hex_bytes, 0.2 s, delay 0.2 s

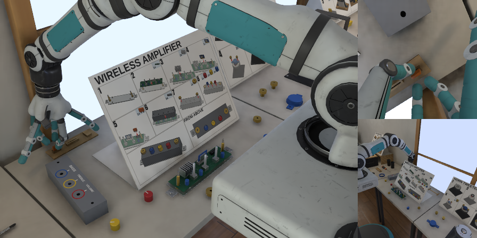R -339 665 824, -7 100 -7, -73 0 68, 24, tips 0 -20 147, 110 -35 132, 12 16 147, -12 16 146, -113 -36 129. Base. Camera 1505, 0 58 81, 100 0 0

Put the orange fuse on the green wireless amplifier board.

7F17F6833800800800E7280081E80B7FD8028067EC7F280C8067EC8018027F3802800800800
